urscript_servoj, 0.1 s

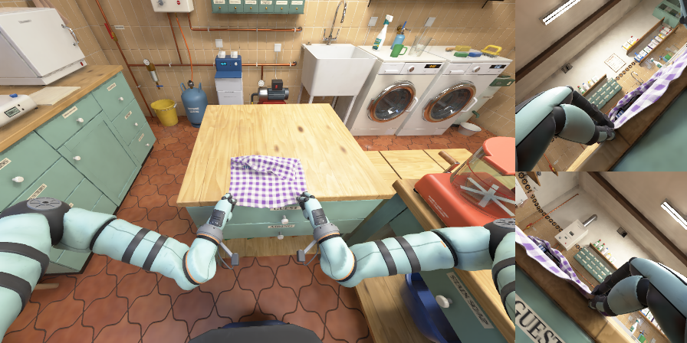R joints 60 63 -93 129 -20 -97 144, 492 -160 829, 80 14 -59, 58 10 81, 0, tips 12 35 105, 18 41 105, 4 40 106. L joints 76 46 -104 124 -5 -106 148, 493 50 830, 75 -24 -61, -58 19 -79, 0, tips 12 -31 106, 18 -40 105, 2 -40 106. Torso joints 171. Base. Head -3 34. Camera 195 -5 1286, 68 -4 -73, -5 -100 1
servoj([1.0445, 1.1081, -1.6286, 2.2471, -0.3483, -1.6969, 2.5123]) # right
rq_move(255) # right
set_thumb([0.012, 0.035, 0.105]) # right
set_index([0.018, 0.041, 0.105]) # right
set_middle([0.004, 0.040, 0.106]) # right
servoj([1.3314, 0.8038, -1.8170, 2.1644, -0.0860, -1.8549, 2.5769]) # left
rq_move(255) # left
set_thumb([0.012, -0.031, 0.106]) # left
set_index([0.018, -0.040, 0.105]) # left
set_middle([0.002, -0.040, 0.106]) # left
set_torso([0.171])
set_base([0.000, 0.000, 0.0000])
set_head([-0.0521, 0.6001])

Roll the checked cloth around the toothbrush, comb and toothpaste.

servoj([1.0459, 1.1080, -1.6285, 2.2443, -0.3488, -1.6939, 2.5138]) # right
set_thumb([0.016, 0.060, 0.092]) # right
set_index([0.016, 0.024, 0.097]) # right
set_middle([0.004, 0.030, 0.100]) # right
servoj([1.3309, 0.8027, -1.8169, 2.1625, -0.0854, -1.8527, 2.5777]) # left
set_thumb([0.016, -0.061, 0.093]) # left
set_index([0.016, -0.023, 0.096]) # left
set_middle([0.005, -0.030, 0.100]) # left
set_base([0.000, 0.000, -0.0001])
set_head([-0.0524, 0.6018])
